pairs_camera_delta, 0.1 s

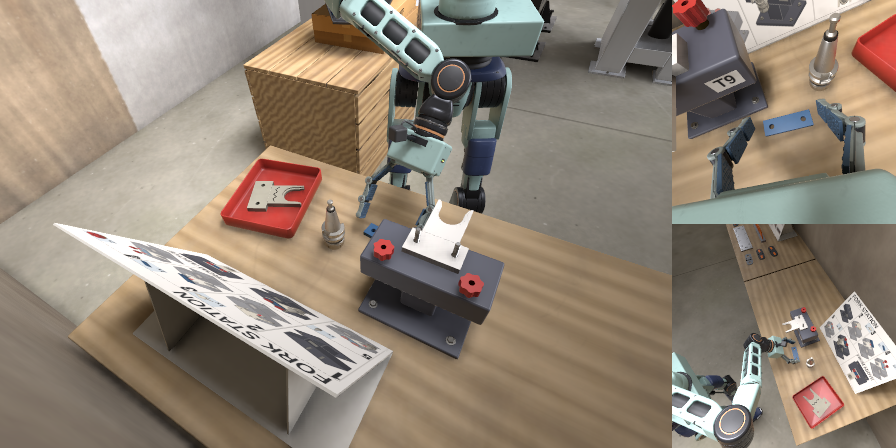R 101 1 688, -36 89 27, -78 -44 44, 106. Camera 579, -7 -65 -76

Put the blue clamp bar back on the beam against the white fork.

position x=+1 y=+8 z=+9
